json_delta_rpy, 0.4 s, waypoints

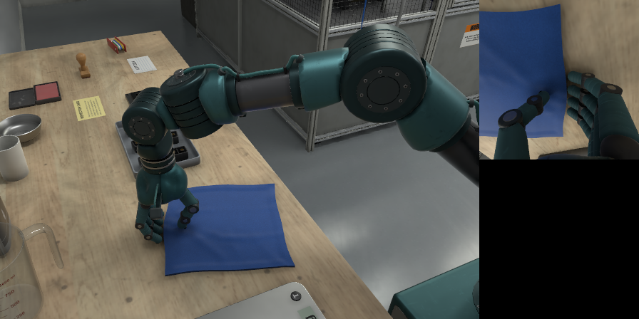R 406 577 920, 0 -2 -100, 33 95 -2, 28, tips 0 -25 144, 35 21 146, 12 21 146, -12 21 146, -35 21 146. Camera -203 691 1531, 73 -32 -60, -40 -92 0

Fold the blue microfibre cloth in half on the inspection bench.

{"arm": {"position": {"x": 0.0, "y": 0.0, "z": -1.0}, "rotation": {"roll": 0.2, "pitch": 0.0, "yaw": 0.0}, "grip": 0.13, "thumb": {"thumb_x": 0.0, "thumb_y": 6.8, "thumb_z": 0.0}, "index": {"index_x": 0.0, "index_y": -6.2, "index_z": 0.0}, "middle": {"middle_x": 0.0, "middle_y": -6.2, "middle_z": 0.0}, "ring": {"ring_x": 0.0, "ring_y": -6.2, "ring_z": 0.0}, "little": {"little_x": 0.0, "little_y": -6.2, "little_z": 0.0}}}
